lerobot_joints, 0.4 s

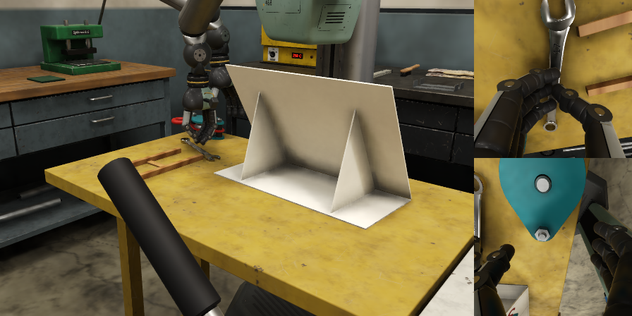R joints 90 29 -117 143 -66 -20 -11, 253 -106 936, -6 11 -99, -88 -48 0, 99, tips 0 -59 145, 23 58 147, 0 58 147, -23 58 147. L joints 90 3 -115 107 -66 -7 14, 375 -24 899, 0 0 -100, 100 2 0, 0, tips 0 6 144, 23 -1 145, 0 -7 147, -23 0 145. Torso joints 826. Base. Camera 864 1139 1263, -44 -84 -32, -89 46 0
{"right_j1.pos": 90.2, "right_j2.pos": 29.3, "right_j3.pos": -116.8, "right_j4.pos": 143.2, "right_j5.pos": -65.7, "right_j6.pos": -20.1, "right_j7.pos": -10.8, "right_grip.pos": 79, "right_thumb_x.pos": 0.0, "right_thumb_y.pos": -59.5, "right_thumb_z.pos": 145.4, "right_index_x.pos": 23.0, "right_index_y.pos": 57.6, "right_index_z.pos": 146.9, "right_middle_x.pos": 0.0, "right_middle_y.pos": 57.7, "right_middle_z.pos": 146.9, "right_ring_x.pos": -23.0, "right_ring_y.pos": 57.9, "right_ring_z.pos": 147.0, "left_j1.pos": 90.0, "left_j2.pos": 3.3, "left_j3.pos": -115.0, "left_j4.pos": 107.1, "left_j5.pos": -66.2, "left_j6.pos": -7.4, "left_j7.pos": 13.7, "left_grip.pos": 0, "left_thumb_x.pos": 0.0, "left_thumb_y.pos": 6.5, "left_thumb_z.pos": 144.3, "left_index_x.pos": 23.0, "left_index_y.pos": -0.8, "left_index_z.pos": 144.7, "left_middle_x.pos": 0.0, "left_middle_y.pos": -6.6, "left_middle_z.pos": 147.3, "left_ring_x.pos": -23.0, "left_ring_y.pos": -0.5, "left_ring_z.pos": 144.8, "t1.pos": 826.2, "forward.pos": 0.0, "left.pos": 0.0, "turn_left.pos": 0.0}

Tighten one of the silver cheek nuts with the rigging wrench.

{"right_j1.pos": 93.2, "right_j2.pos": 33.5, "right_j3.pos": -117.4, "right_j4.pos": 142.3, "right_j5.pos": -67.7, "right_j6.pos": -16.8, "right_j7.pos": -23.3, "right_grip.pos": 79, "right_thumb_x.pos": 0.0, "right_thumb_y.pos": -59.8, "right_thumb_z.pos": 145.3, "right_index_x.pos": 23.0, "right_index_y.pos": 58.0, "right_index_z.pos": 146.8, "right_middle_x.pos": 0.0, "right_middle_y.pos": 58.1, "right_middle_z.pos": 146.9, "right_ring_x.pos": -23.0, "right_ring_y.pos": 58.2, "right_ring_z.pos": 147.0, "left_j1.pos": 90.0, "left_j2.pos": 3.3, "left_j3.pos": -115.0, "left_j4.pos": 107.1, "left_j5.pos": -66.2, "left_j6.pos": -7.4, "left_j7.pos": 13.7, "left_grip.pos": 0, "left_thumb_x.pos": 0.0, "left_thumb_y.pos": -0.2, "left_thumb_z.pos": 141.2, "left_index_x.pos": 23.0, "left_index_y.pos": -0.6, "left_index_z.pos": 144.5, "left_middle_x.pos": 0.0, "left_middle_y.pos": 0.7, "left_middle_z.pos": 144.4, "left_ring_x.pos": -23.0, "left_ring_y.pos": -0.1, "left_ring_z.pos": 144.6, "t1.pos": 826.2, "forward.pos": 0.0, "left.pos": 0.0, "turn_left.pos": 0.0}
